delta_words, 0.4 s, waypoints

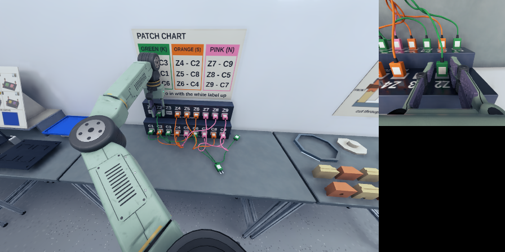R -163 363 570, 0 100 0, -100 0 10, 36. Base. Camera 1360, 0 62 78, 100 0 0

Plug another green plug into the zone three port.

R right 33 up 27 near 16 cw 1 B500500500
